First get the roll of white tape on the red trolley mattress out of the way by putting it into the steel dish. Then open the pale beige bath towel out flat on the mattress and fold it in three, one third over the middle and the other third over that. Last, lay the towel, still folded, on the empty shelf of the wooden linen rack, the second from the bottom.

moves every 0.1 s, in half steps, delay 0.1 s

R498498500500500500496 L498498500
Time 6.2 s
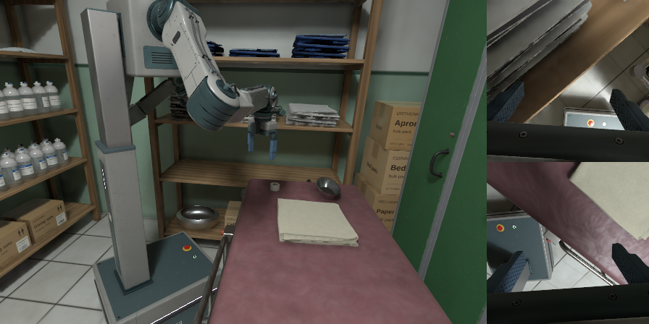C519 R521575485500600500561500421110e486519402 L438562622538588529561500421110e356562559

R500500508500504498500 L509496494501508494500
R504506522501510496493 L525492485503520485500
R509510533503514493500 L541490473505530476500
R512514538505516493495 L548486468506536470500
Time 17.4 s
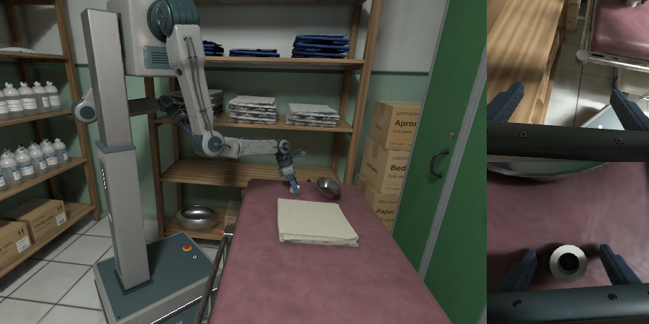C519 R568630526542590495488500401079e472563478 L442581594573569499498500400110e331546539

R500496498500500500496
hold
R500496500500500500496
R498498500
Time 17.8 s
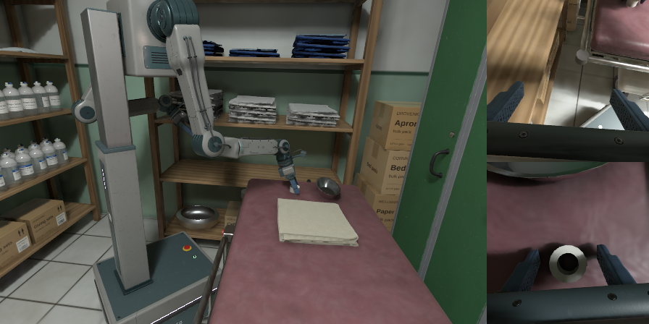C519 R568629526542590495488500401068e472563478 L442581594573569499498500400110e331546539

R498498500500500500496
hold
R498498498500500500496
hold
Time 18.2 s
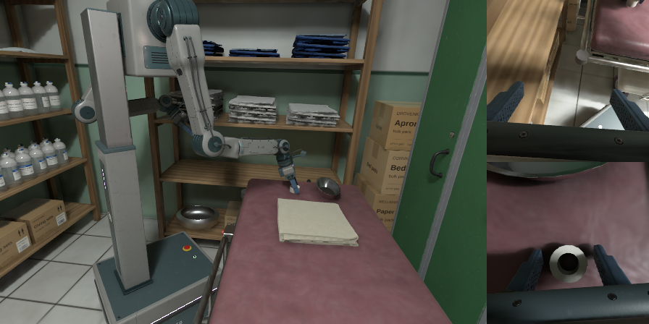C519 R568630526542591495488500401060e472563478 L442581594573569499498500400110e331546539

R498496498500500500496
hold
R500496500500500500496
hold
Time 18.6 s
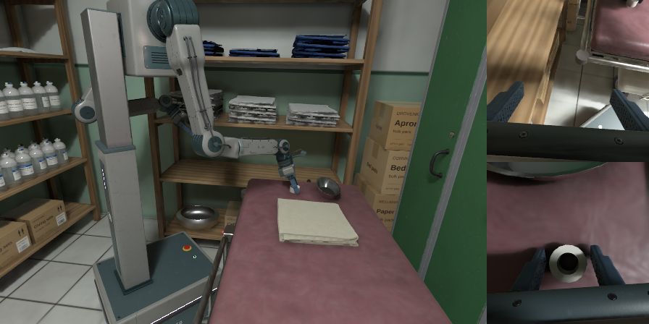C519 R568629526542591495488500401052e472563478 L442581594573569499498500400110e331546539

R500498500500500500496
hold
R498498500500500500496
hold
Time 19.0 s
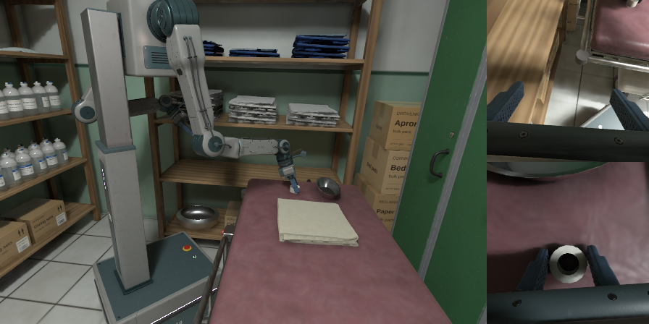C519 R568630526542591495488500401044e473563478 L442581594573569499498500400110e331546539

R498496500500500498496
hold
hold
hold
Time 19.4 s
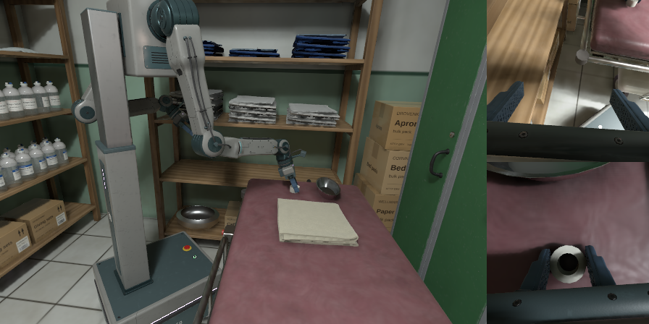C519 R568629526543590495488500401043e472563478 L442581594573569499498500400110e331546539

R498498498500500500496
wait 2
R512456498
R525416495
R548394494
R564406493
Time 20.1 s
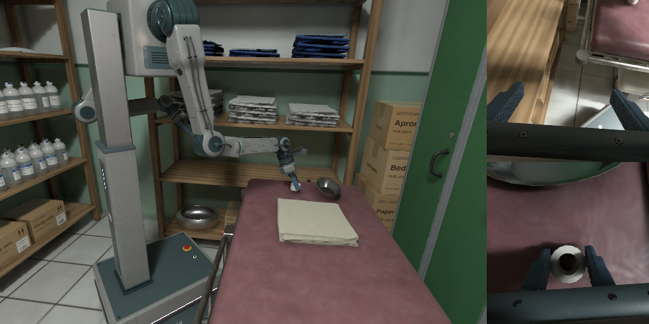C519 R570624526543590495488500401042e473563477 L442581594573569499498500400110e331546539

R591436494
R611466494
R627486492
R629498492502500500500
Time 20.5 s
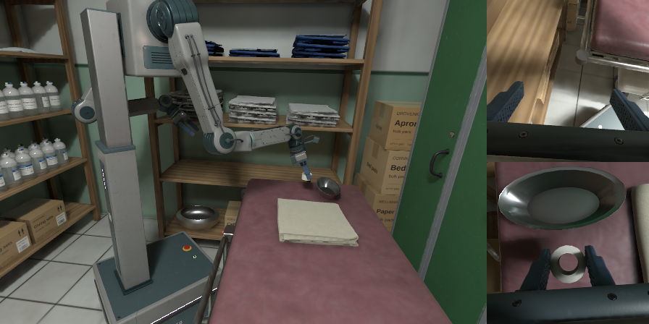C519 R583613525542590495488500401042e485559477 L442580594573568499498500400110e331546539

R611510492
R584524493
R548542496
R520558500
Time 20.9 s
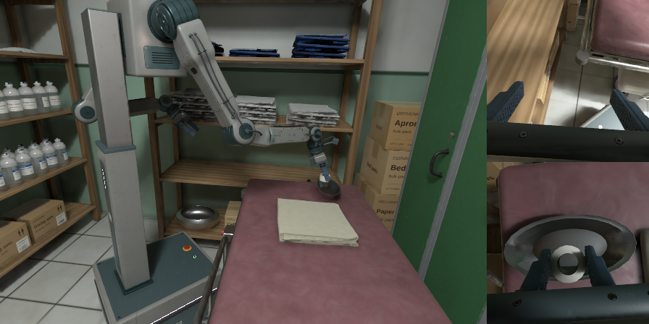C519 R602614524542591495487501401042e501552483 L442581594573569499498500400110e330546539

R504568501
R498568500
R498548500
hold
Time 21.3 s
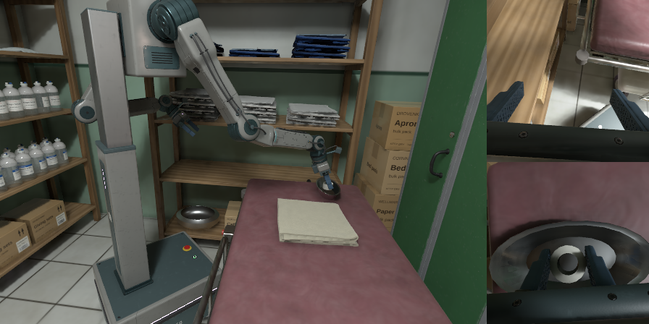C519 R605625524542590495488501401042e504550487 L442580594573569499498500400110e330546539

hold
hold
hold
hold
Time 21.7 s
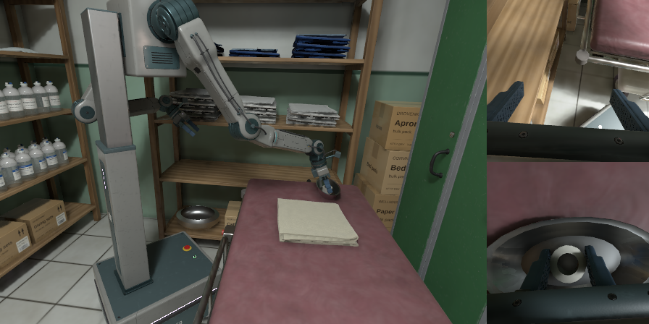C519 R605628524543590495488501401042e505549489 L442580594573569499498500400110e330546539

hold
R498496500
hold
hold
R498496500500500500522
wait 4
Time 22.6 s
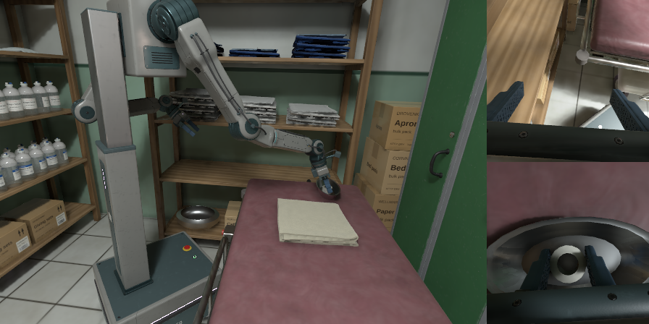C519 R605628524542590495488501401044e505549489 L442580594573569499498500400110e330546539

hold
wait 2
R495474497
R489434494
R483406485500498502503
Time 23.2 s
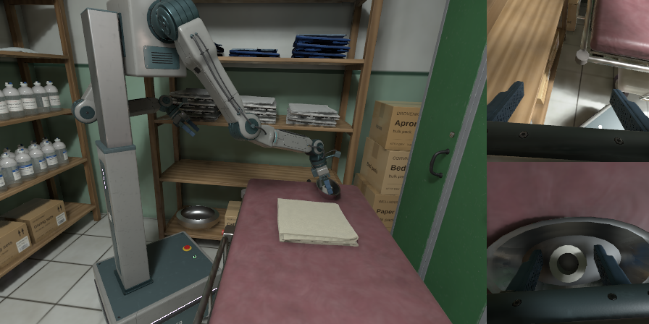C519 R605628524542590495488501401064e505549488 L442581594573569499498500400110e330546539

R481404477499492504500
R483428467498482509507
R487460458495472513500
R490488449493464518508
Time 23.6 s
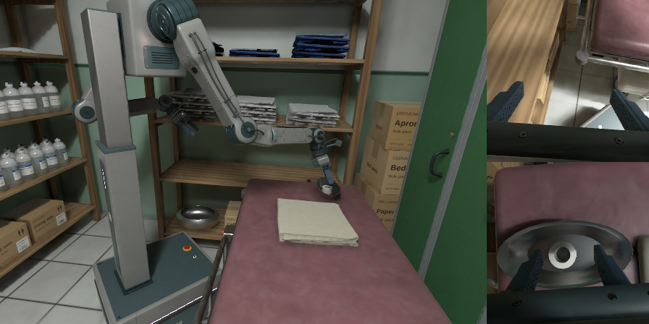C519 R603614521541591496491500400068e502552480 L442580594573568499498500400110e330546539

R493502444494460520500
R492508442494460520505
R492510440494458520500
R492510440492458520505
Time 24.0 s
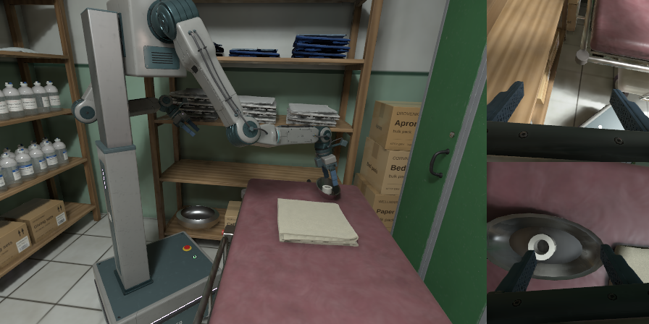C519 R602613512532595501513497401081e504550471 L442581594573569499498500400110e330546539

R492510440492458522500
R492508442492458522506
R492510440494458522500
R490510441494458520505
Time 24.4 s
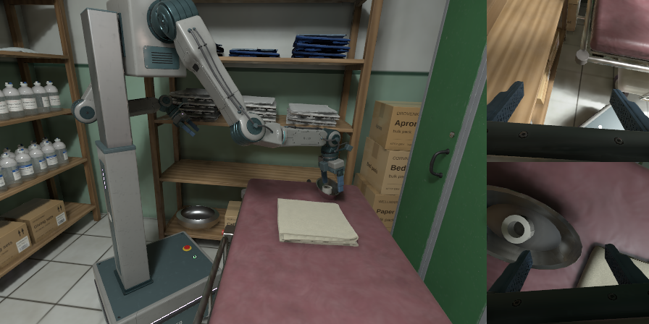C519 R601615503520598503536495407092e508547466 L442580594573569499498500400110e331546539

R491508438494460520500
R492508440494460520505
R491508438492460520500
R492506449493466516500
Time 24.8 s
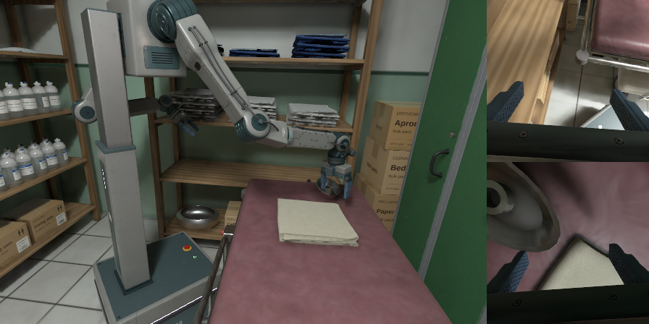C519 R600617493507600503557498418102e512543463 L442580594573569499498500400110e331546539

R494502469496478511500 L498498500
hold
hold
hold
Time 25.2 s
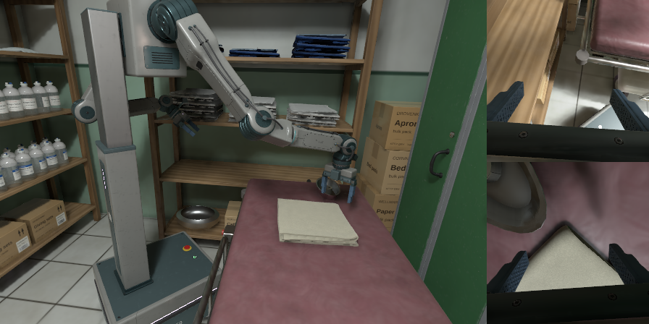C519 R599619486500600501569501428102e515541462 L442580594573569499498500400110e330546539

hold
R493528504
R487558509498500498500
R486574509
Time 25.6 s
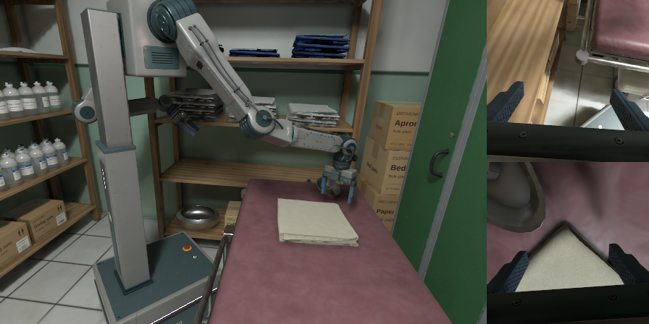C519 R599621486499600500569501428102e515541463 L442580594573569499498500400110e331546539

R487566505
R486542491
R477520476
R467506460
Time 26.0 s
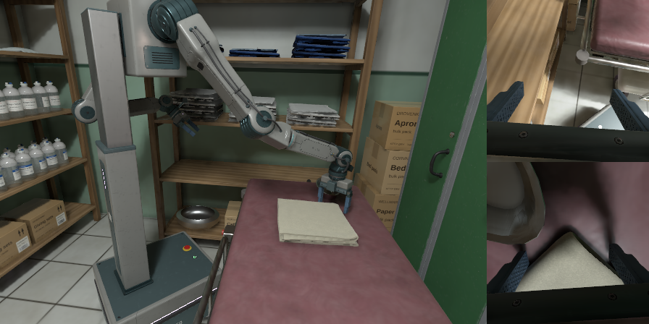C519 R597631486500600499570500428102e515541468 L442580594573569499498500400110e331546539

R459498447
R450496435
R444496426
R441498422
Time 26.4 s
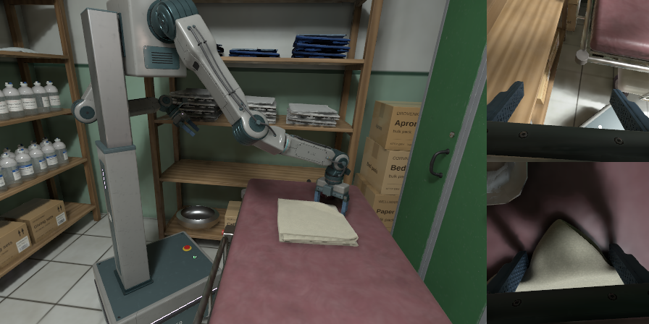C519 R590632478500600499570499428102e509544459 L442580594573569499498500400110e331546539

R440496418
R438496419
R438496419
R438498419
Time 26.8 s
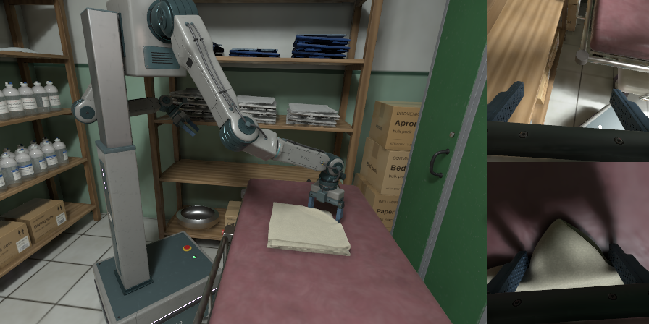C519 R581632464500600499569499428102e500544443 L442580594573569499498500400110e331546539

R439498421
R439498421
R438496419
R438496419
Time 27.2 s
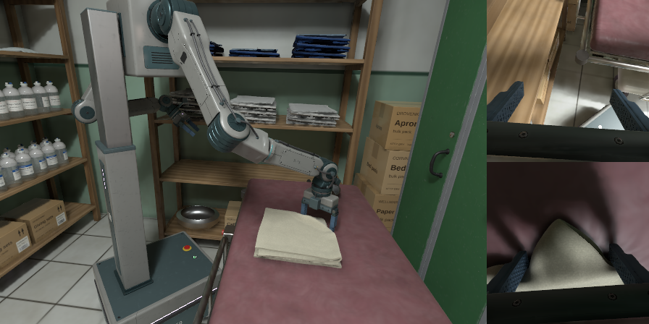C519 R571632451500600499569499428102e493540429 L442580594573569499498500400110e331546539

R438496419
R439496421
R442496424
R449498433
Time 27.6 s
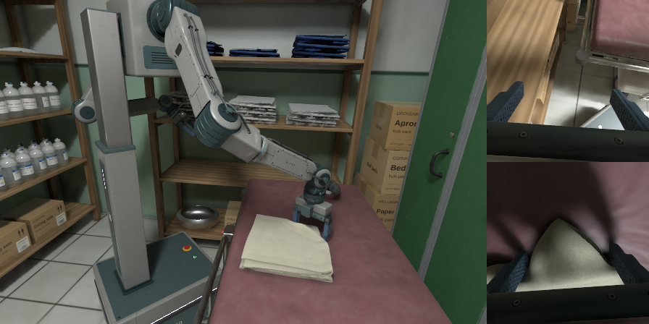C519 R561632438500600499570499428102e487533415 L442580594573568499498500400110e331546540

R458498445
R472498465
hold
R495496495
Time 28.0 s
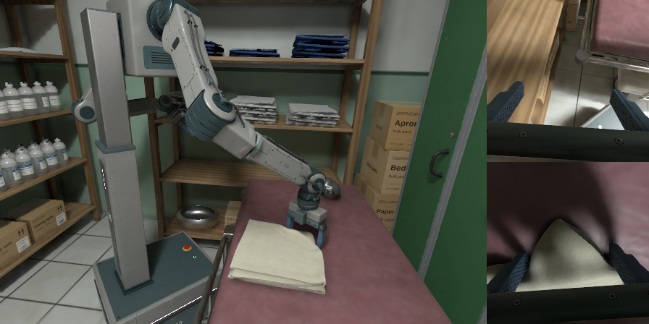C519 R555632430500600500569500428102e483527407 L442580594573568499498500400110e330546540

hold
hold
R491498484500490500500
R481498467500482500500
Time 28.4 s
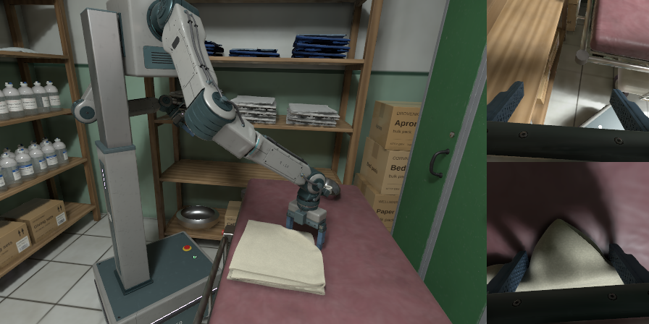C519 R555632429500600500570500428102e483526407 L442580594573569499498500400110e331546540

R472498453500476500500
R472498453502476500500
R479496466502482500500
hold
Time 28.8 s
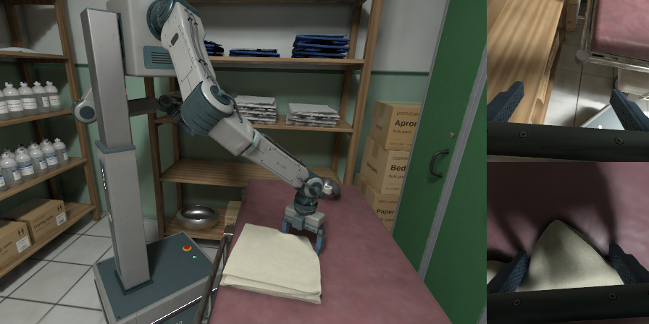C519 R551632422500600500578500437102e482522403 L442580594573568499498500400110e331546540

hold
R498498498
hold
hold
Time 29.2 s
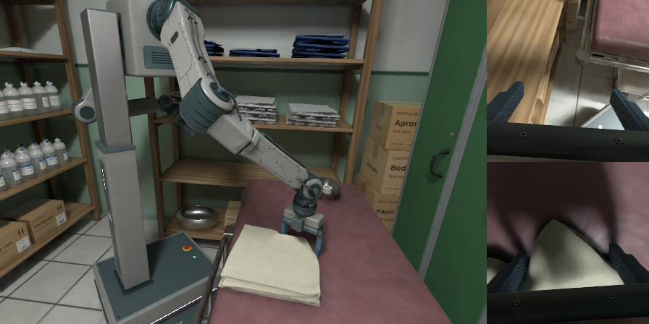C519 R550632421500600501580500440102e482520402 L442580594573569499498500400110e330546540

R514476520509494496490
R528454535519488492490
R535434530523480491490
R528430508519476494500
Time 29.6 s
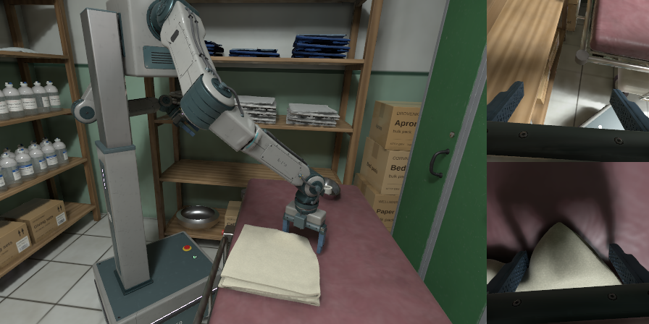C519 R553628424502600506582502443098e483518400 L442580594573568499498500400110e330546540

R516434470510474498473
R504444440504474499466
R492458410498476502500
R486470391495476503480
